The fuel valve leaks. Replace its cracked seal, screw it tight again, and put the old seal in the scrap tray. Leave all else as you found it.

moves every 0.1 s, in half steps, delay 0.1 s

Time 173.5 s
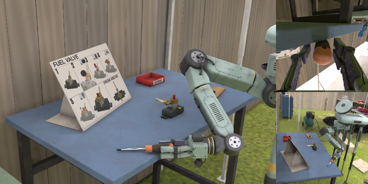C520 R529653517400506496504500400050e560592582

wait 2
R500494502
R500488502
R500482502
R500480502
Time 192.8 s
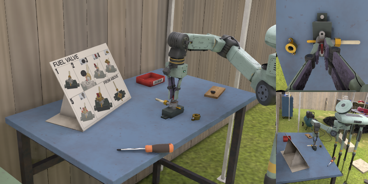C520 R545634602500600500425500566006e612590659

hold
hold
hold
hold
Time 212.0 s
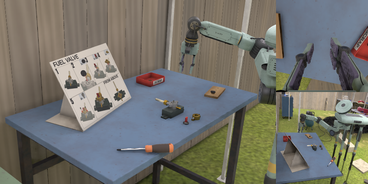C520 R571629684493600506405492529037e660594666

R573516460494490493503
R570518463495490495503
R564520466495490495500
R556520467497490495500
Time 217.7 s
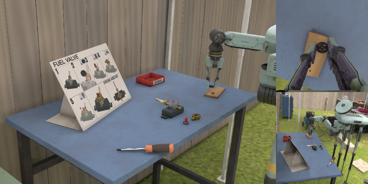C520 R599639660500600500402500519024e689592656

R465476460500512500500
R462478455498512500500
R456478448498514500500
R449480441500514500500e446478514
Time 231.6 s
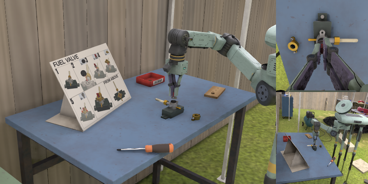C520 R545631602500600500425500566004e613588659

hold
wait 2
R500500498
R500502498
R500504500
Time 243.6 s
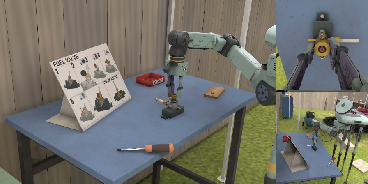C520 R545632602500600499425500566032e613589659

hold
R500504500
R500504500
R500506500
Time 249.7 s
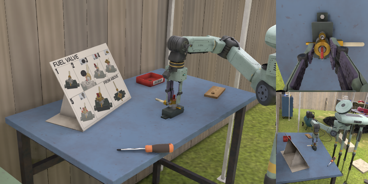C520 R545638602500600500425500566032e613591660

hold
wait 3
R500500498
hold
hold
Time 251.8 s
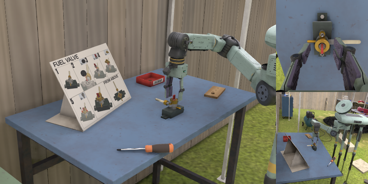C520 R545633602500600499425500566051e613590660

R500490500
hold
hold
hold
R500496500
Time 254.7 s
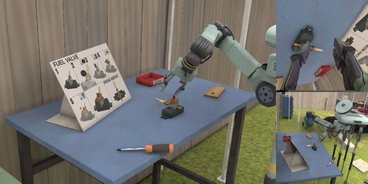C520 R538619578460582542410457499051e594572638

R489504449523474511500e452512459
R489506447523474511500e463496453
R491506447525474513500
R493508446523474513500e471490451
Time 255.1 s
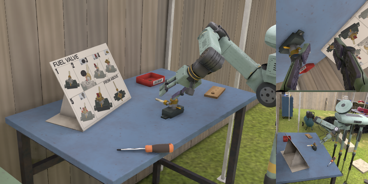C520 R535620567445569547417452473051e586571629

R493510446523472511500e460516455
R491512447523474511500e463514453
R490514445523474511500e474496446
R492514444523474511500e480490447
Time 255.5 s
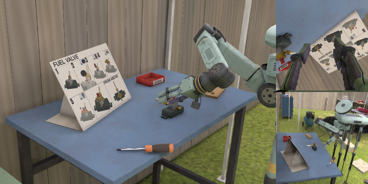C520 R533622555430555546429452449051e578571617

R493516446523474511500e475506450
R493520448523474511500e468524456
R495520450522474510500e474516456
R496520452522474510500e484504454
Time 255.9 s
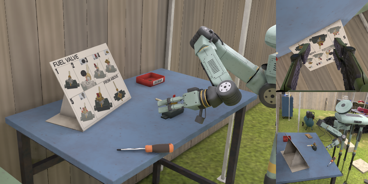C520 R531626543418541539445458428051e573573606

R496522454523474511500e490498453
R497524456521476510500
R497522458521476510500
R498522462521478510500
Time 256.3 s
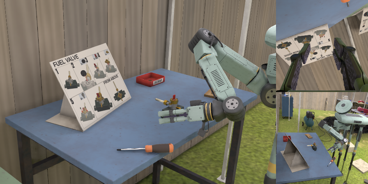C520 R530631533409528529462468413051e570573595

R498526464521476510500
R497528468518478508500
R498528472518478508500
R498528474518480508500
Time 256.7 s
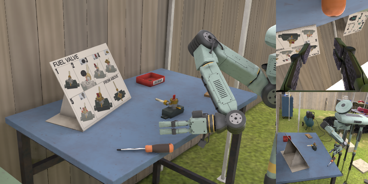C520 R530636525403517517480480404051e568573587

R499528476518480508500
R500528480516482507500
R501526484516482507500
R499526486513484505500e489522496
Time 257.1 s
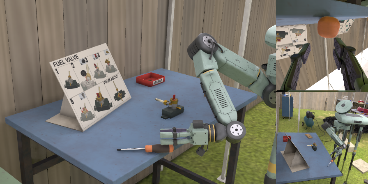C520 R529643520401510504495493400051e567575581

R500526490511486506500e483534506
R500524492507492503500e484530503
R501522494
R499522496
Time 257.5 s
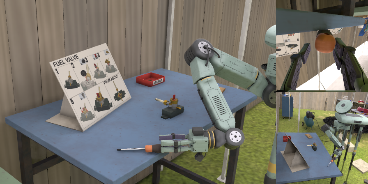C520 R529648518400507496504500400051e564581580

R499522496
R500520498
R500516500
R500510500
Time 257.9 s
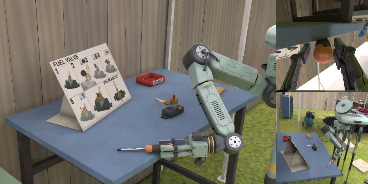C520 R529653518400507496504500400051e562585578

hold
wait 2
R500500500500500500489
R500500498500500500460
R500500498500500500460
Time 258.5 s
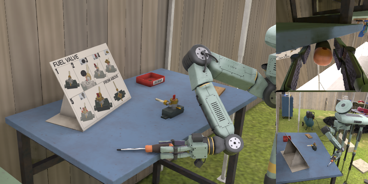C520 R529653517400507496504500400051e562586578

R500500500500500500460
R500500500500500500460
hold
hold
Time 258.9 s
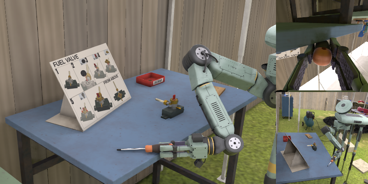C520 R529653517400507496504500400033e562586577

hold
hold
hold
hold
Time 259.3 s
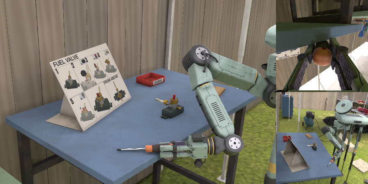C520 R529653517400507496504500400032e562586577

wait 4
R500498500
hold
R500496500
R500494500
hold
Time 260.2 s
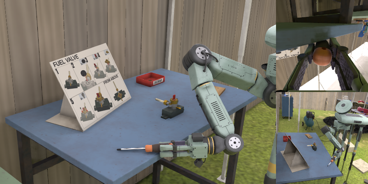C520 R529653517400507496504500400032e562586578

R500496500
R500496500
R500496500
hold
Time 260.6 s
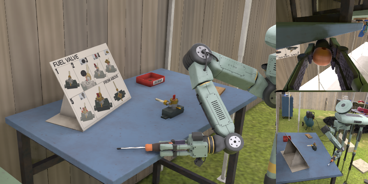C520 R529652517400507496504500400032e562585578

hold
R500500500500500502500
hold
hold
R500494502
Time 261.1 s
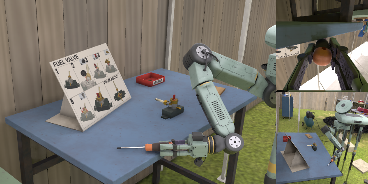C520 R529652517400506496504500400032e562585578

R498488502
R497480505501500496500
R497474507503500493500
R498468509502500489500
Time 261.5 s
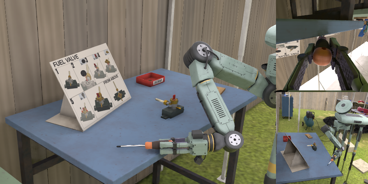C520 R529650518400508496504500400032e563582580

R496464509501500487500e517468552
R497460513503500487500e514478566
R497458517503498485500e517486572
R499454516505498485500e519488578
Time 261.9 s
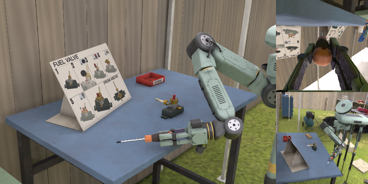C520 R528642520402517497504502400032e567576590

R500454518505498485500e520496573
R501452522504500483500e522500575
R501454524504500483500e520508573
R502454526504498483500e514526575
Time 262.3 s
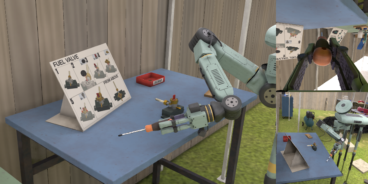C520 R529632524405531497505504400032e572574607

R502454530504498481500e509542572
R503454534506498480500e506552564
R504454538506498480500e511536553
R502456540506498480500e522512546
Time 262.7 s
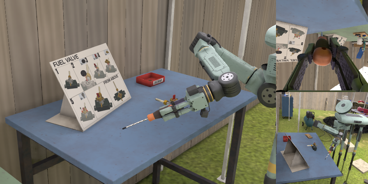C520 R529622531411545496508507401032e575582622

R505458542506498478500e529498541
R507458543508498478500e529498539
R508458545508496478500
R509460549506496478500
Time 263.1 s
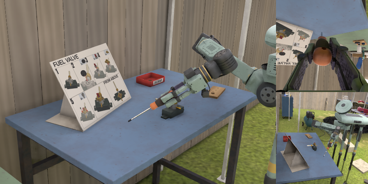C520 R531612540420560497512510401032e581584632

R509464551505498476500
R509466551507498476500
R509468549508496478500
R509472551506496478500e527490521
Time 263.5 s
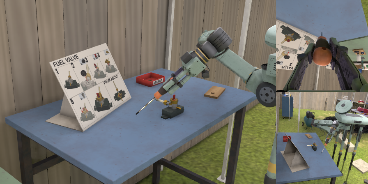C520 R533604551432574497517512402032e587584639

R509474553505496476500e527490519
R509476553505494476500
R509478549506494478500
R508480549506496478500
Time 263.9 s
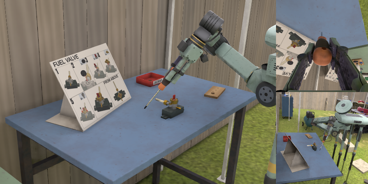C520 R535598563446584497523512403032e592583643

R510482549504496479500
R509486551504494479500
R507488550504494479500e518488508
R506490546504496479500e526476507
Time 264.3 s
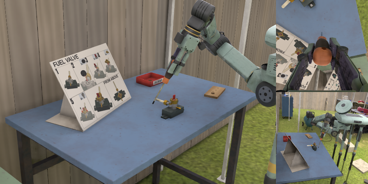C520 R538594574461592498529510405032e595583646

R507492541504496481500e519482504
R507496541504494483500
R504496540503494483500
R504498536503496483500
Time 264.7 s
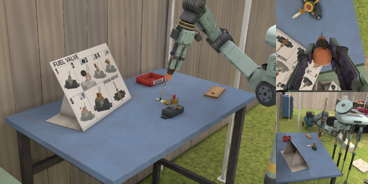C520 R539592583476597499535507406032e598580647

R505498534503496483500
R504500530503496485500e510486500
R502502528503496487500e518476498
R503500526501496487500e518476498
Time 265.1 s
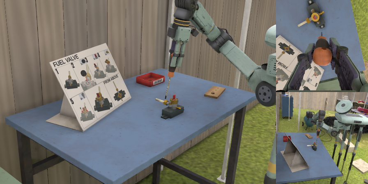C520 R540592591488599499538504408032e599580647

R503502524499496488500e516480499
R500502520500496490500e514482497
R501502516502498491500e511484496
Re505490497
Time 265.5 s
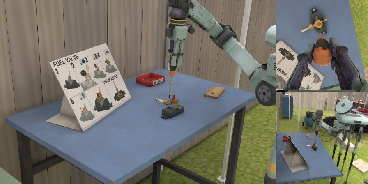C520 R541592596498600499542500409032e603575647

R500500502
hold
hold
R502506500
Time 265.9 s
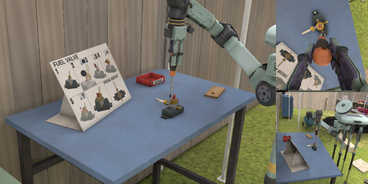C520 R541593597500600500542500409032e604574647

R504510499
R502512502
R500510500
R500510500
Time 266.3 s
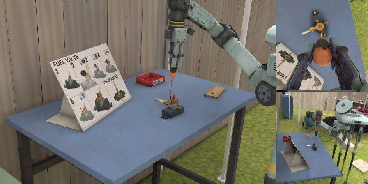C520 R541595597500600500542500409032e604575647

R500508500
R500504500
R500502500
hold
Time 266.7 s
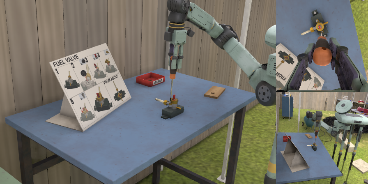C520 R541596597500600500542500409032e604576648

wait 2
R500500500
R500502498
R500504498
R500506500
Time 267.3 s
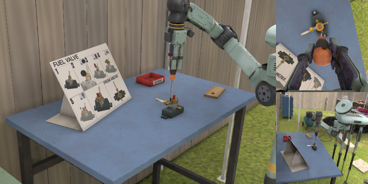C520 R541597597500600500542500409032e604576648

R500506500
R502504500
R500504500500510500500
R500504500500524500500
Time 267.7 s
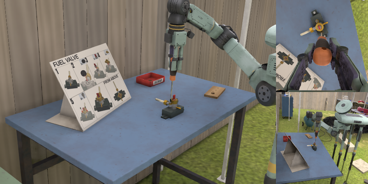C520 R541598597500600500541500409032e604577649

R500504500500538500500
R500504500500550500500e520476496
R500504500500556500500
R500504498500556500500
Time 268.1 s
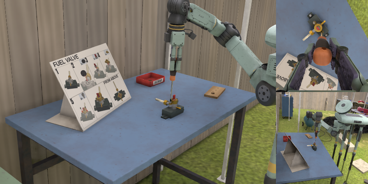C520 R541598597500600500510500401032e607573648

R500504498500554500500
R500504500498556500500e498502500
R498504500498554498500
R498504498498558498500e496504501
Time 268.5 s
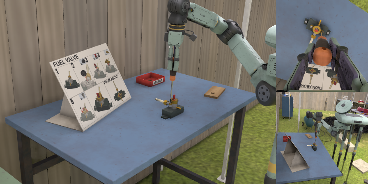C520 R541598597499600500469500405032e609570647

R500504498500576500500e500498500
R500504498500592500500e498504500
R498504500498600500500e500500500
R498504500498600500500e500500500
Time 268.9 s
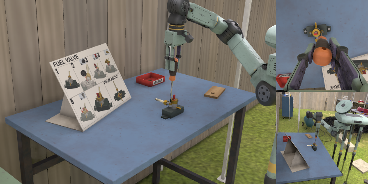C520 R541598597500600500421500439032e609570647

R498504500500598500500e495508503
R498504498500600500500e496504501
R498504500498602500500e500500500
R498504500498600500500e500502502
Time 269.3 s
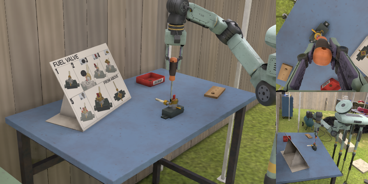C520 R541598597500600501400500509032e608570647

R498502500498602500500e498504502
R498502500498602500500e496504501
R498502502498602500500e498506502
R498502502498600500500e502498500
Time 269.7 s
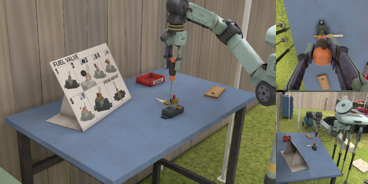C520 R540598597500600500435500576032e608570647

R498502500500600500500e500500502
R500504500500600500500e502498500
R500504500500600500500e502500502
R500504502498602500500e497508505
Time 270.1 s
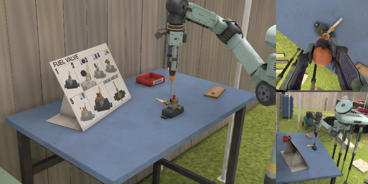C520 R540598597500600501506499600032e608570646

R500504500498600500500e501504504
R500502500498600500500e502500502
R502504500498598500500e502502502
R502504500498598500500e506498501
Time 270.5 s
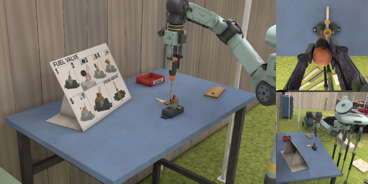C520 R541598598500600500573500568032e609570647

R500504500498600500500e500502502
R500504500498600500500e495508505
R500502500498600500500e502500502
R502502498498594500500
